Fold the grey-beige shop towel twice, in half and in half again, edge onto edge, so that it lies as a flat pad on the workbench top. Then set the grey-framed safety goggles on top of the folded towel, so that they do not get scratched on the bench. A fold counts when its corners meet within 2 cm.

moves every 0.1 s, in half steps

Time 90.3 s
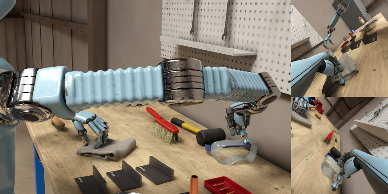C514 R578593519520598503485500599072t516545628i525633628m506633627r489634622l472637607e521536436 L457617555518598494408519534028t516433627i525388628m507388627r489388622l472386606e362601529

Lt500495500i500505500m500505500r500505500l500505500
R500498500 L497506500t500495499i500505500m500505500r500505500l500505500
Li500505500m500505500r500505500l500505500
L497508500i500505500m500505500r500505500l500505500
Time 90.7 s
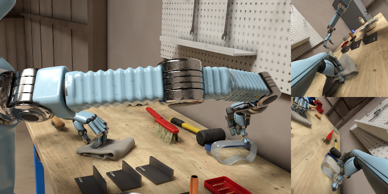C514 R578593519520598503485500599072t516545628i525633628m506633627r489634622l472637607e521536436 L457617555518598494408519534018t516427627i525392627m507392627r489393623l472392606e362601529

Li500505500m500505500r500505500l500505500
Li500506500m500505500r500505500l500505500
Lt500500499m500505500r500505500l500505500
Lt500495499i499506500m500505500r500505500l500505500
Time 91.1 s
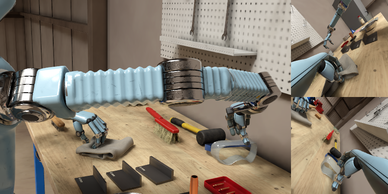C514 R578593519520598503485500599072t516545628i525633628m506633627r489634622l472637607e521536436 L457617555518598494408519534012t516426626i525397627m507398627r489400623l472399606e362601529

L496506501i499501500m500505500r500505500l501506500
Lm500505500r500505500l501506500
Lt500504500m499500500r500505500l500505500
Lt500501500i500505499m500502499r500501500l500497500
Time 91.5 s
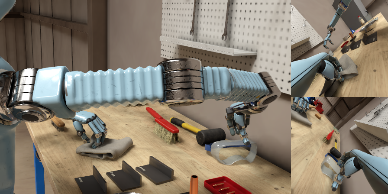C514 R578593519520598503485500599072t516545628i525633628m506633627r489634622l472637607e521536436 L457617555518598494408519534009t516424627i525397627m507399627r489404623l472405606e362601529

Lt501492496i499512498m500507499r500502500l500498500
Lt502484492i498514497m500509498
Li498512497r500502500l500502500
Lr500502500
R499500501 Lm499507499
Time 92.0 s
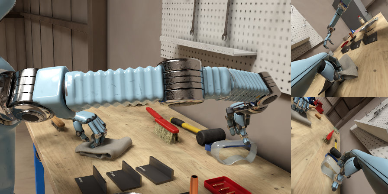C514 R578593519520598503485500599072t516545628i525633628m506633627r489634622l472637607e521536436 L457617555518598494408519534003t516422625i524403626m506402626r489407623l472405606e362601529

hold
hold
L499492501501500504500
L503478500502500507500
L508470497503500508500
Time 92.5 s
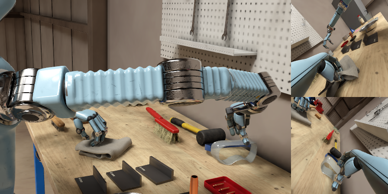C514 R578593520520598503485500599072t516545628i525633628m506633627r489634622l472637607e521536436 L458614555514599495407515534003t516422625i524403626m506402626r489407623l472405606e362600531

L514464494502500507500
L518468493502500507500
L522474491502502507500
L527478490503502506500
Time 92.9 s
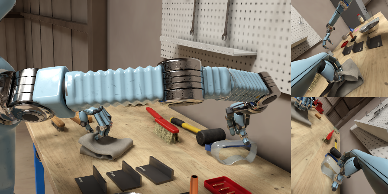C514 R578593520520598503485500599072t516545628i525633628m506633627r489634622l472637607e521536436 L462608553509600496407510535003t516422625i524403626m506403626r489407623l472405606e367595534

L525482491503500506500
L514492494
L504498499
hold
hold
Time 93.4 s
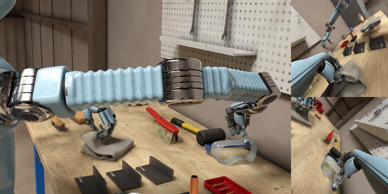C514 R578593519520598503485500599072t516545628i525633628m506633627r489634622l472637607e521536436 L465606552507600497407508535003t516422625i524403626m506403626r489407623l472405606e370593535

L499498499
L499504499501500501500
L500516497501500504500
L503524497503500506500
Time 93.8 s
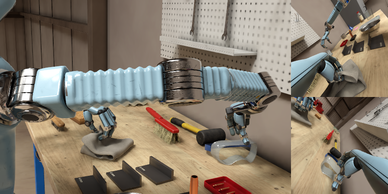C514 R578593520520598503485500599072t516545628i525633628m506633627r489634622l472637607e521536436 L465608552505600498407506535003t516422625i524403626m506403626r489407623l472405606e370593535

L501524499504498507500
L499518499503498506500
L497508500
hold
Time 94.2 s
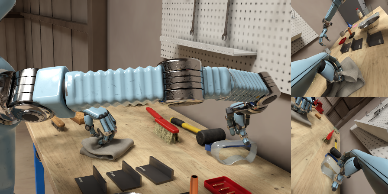C514 R578593520520598503485500599072t516545628i525633628m506633627r489634622l472637607e521536436 L465612552502600499406502535003t516422625i524404626m506403626r489407623l472405606e370594535

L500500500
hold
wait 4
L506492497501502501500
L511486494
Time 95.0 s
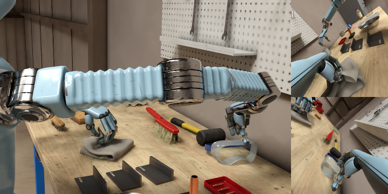C514 R578593520520598503485500599072t516545628i525633628m506633627r489634622l472637607e521536436 L466611551502600500406502535003t516422625i524404626m506403626r489407623l472405606e371593535

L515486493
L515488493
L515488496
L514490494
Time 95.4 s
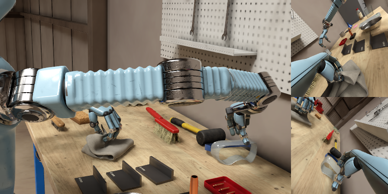C514 R578593519520598503485500599072t516545628i525633628m506633627r489634622l472637607e521536436 L469608550501600500406501535003t516422625i524404626m506403626r489407623l472405606e374591536

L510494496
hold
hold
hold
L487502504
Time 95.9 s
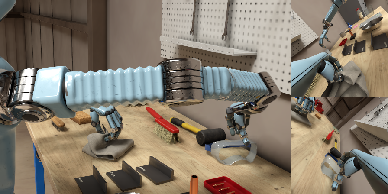C514 R578593519520598503485500599072t516545628i525633628m506633627r489634622l472637607e521536436 L470608550501600500406501535003t516422625i524404626m506403626r489407623l472405606e375591536

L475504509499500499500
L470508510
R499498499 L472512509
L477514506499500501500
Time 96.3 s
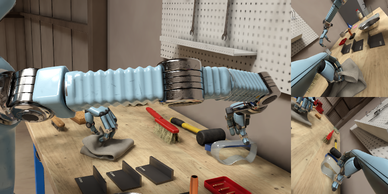C514 R578593520520598503485500599072t516545628i525633628m506633627r489634622l472637607e521536436 L465609552502600499406502535003t516422625i524404626m506403626r489407623l472405606e370593535

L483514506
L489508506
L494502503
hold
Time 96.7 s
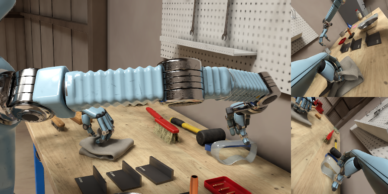C514 R578593519520598503485500599072t516545628i525633628m506633627r489634622l472637607e521536436 L462611553502600499406502535003t516422625i524404626m506403626r489407623l472405606e369594535

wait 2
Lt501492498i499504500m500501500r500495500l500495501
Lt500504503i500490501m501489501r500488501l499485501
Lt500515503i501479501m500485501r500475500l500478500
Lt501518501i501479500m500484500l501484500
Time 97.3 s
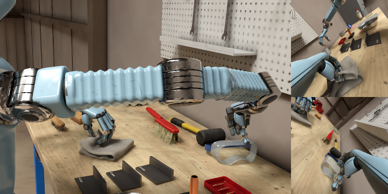C514 R578593519520598503485500599072t516545628i525633628m506633627r489634622l472637607e521536436 L462611553502600499406502535018t516427627i525393627m507393627r489394624l472390608e369594535

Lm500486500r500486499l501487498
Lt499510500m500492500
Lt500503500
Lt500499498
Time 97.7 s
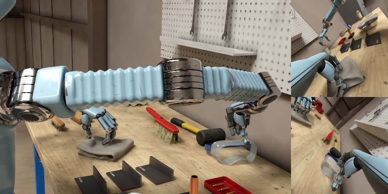C514 R578593519520598503485500599072t516545628i525633628m506633627r489634622l472637607e521536436 L462611553502600499406502535048t515445630i525380627m506381627r489380623l473377606e369593535

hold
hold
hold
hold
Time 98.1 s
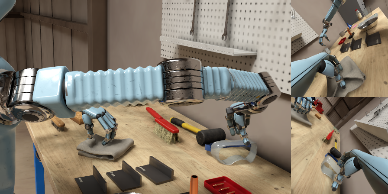C514 R578593519520598503485500599072t516545628i525633628m506633627r489634622l472637607e521536436 L462611553502600499406502535045t516441628i525380627m506380627r489380623l473377606e369593535

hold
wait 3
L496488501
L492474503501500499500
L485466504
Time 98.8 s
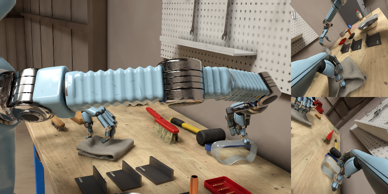C514 R578593519520598503485500599072t516545628i525633628m506633627r489634622l472637607e521536436 L461609553502600499406502535045t516441628i525380627m506380627r489380623l473377606e368593536

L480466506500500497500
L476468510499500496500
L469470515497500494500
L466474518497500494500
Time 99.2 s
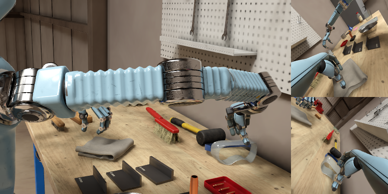C514 R578593519520598503485500599072t516545628i525633628m506633627r489634622l472637607e521536436 L457602555504600499406504535045t516441628i525380627m506380627r489380623l473377606e365591538

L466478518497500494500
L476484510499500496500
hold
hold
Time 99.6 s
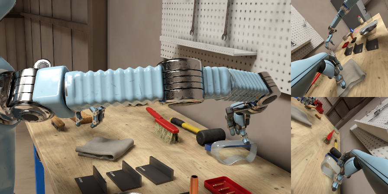C514 R578593519520598503485500599072t516545628i525633628m506633627r489634622l472637607e521536436 L452598558508600498407509535045t516441628i525380627m506380627r489380623l473377606e361591538

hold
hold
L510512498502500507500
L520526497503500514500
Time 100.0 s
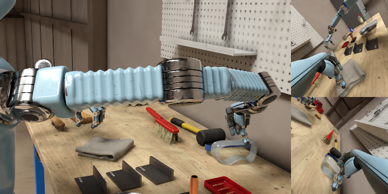C514 R578593519520598503485500599072t516545628i525633628m506633627r489634622l472637607e521536436 L452599558506600498407506535045t516441628i525380627m506380627r489380623l473377606e362590539

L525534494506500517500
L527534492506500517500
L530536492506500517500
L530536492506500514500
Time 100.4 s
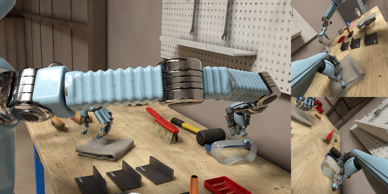C514 R578593519520598503485500599072t516545628i525633628m506633627r489634622l472637607e521536436 L457606557494600501407494535045t516441628i525380627m506380627r489380623l473377606e369588539

L530530490504500510500
L528520488504500507500
L524510490
L522502491
